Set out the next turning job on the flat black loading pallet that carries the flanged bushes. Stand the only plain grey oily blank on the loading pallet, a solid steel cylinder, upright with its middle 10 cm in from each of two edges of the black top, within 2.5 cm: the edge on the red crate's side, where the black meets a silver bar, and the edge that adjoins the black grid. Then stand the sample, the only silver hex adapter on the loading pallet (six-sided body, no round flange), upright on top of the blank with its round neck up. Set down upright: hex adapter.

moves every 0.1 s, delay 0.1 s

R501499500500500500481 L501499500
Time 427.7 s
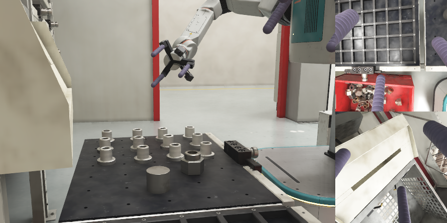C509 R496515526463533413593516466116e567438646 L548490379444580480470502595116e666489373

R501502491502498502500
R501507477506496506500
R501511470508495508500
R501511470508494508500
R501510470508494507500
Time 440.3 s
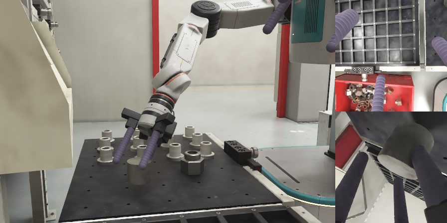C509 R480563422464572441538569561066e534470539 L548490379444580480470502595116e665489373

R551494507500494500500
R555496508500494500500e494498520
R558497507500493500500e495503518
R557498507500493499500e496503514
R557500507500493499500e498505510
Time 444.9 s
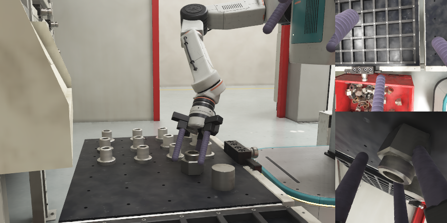C509 R514572452473577442533563570066e528468570 L548490379444580480470502595116e665489373

hold
hold
R501488500
R501477499
R503465495
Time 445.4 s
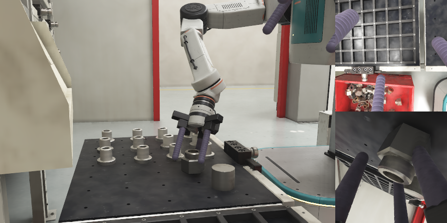C509 R514570451473577443533563570066e528467570 L548490379444580480470502595116e665489373

R506462492
R509468489
R509478488
R506488493
hold
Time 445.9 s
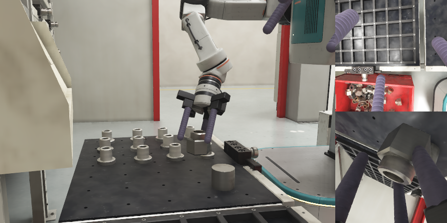C509 R518556446473577443533563570066e528455567 L548490379444580480470502595116e665489373

hold
R509494489
R518491476500501500500e502502478
R524493468
R525498468
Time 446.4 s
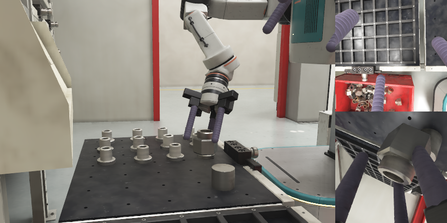C509 R524554437473578443533563570066e529456558 L548490378444580480470502595116e666489373

R521504473 L501499501
R516507481
R508508491
R502507499500501500500
R501505502
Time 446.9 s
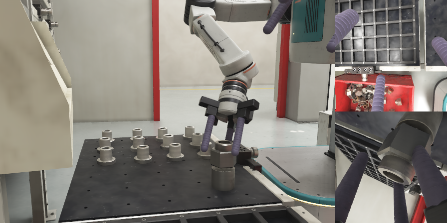C509 R530559428473577443533563570066e531461548 L548490379444580480470502595116e666489373

R501502501
R500500501
hold
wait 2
R500500501500500501531
hold
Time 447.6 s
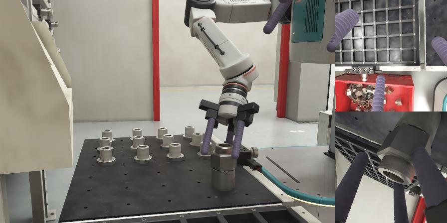C509 R531560428473577443534563570066e531462548 L548490379444580480470502595116e666489373

hold
R501499501500500500500
R501498501
R502487505
R505474510500500500519
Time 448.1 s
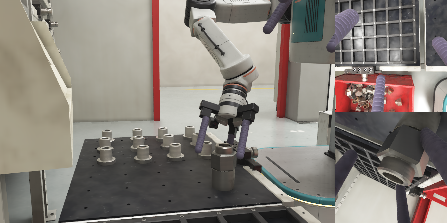C509 R531560428472577443534563570097e531462548 L548490379444580480470502595116e666489373

R508462515e496473516
R509456518e497467518
R510454520e498465521
R511456521e500467521
R509465518
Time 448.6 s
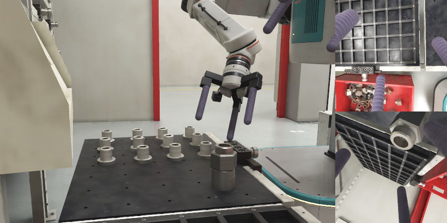C509 R534541436472577443534564569116e529447557 L548490379444580480470502595116e666489373

R507475513
R504486507
R502495503
hold
hold
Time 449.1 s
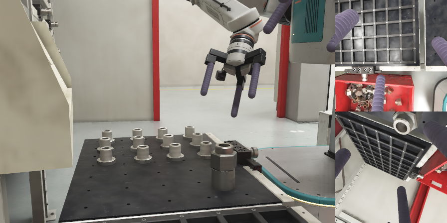C509 R537529442472577443534563570116e530438564 L548490379444580480470502595116e665489373

hold
hold
hold
hold
hold
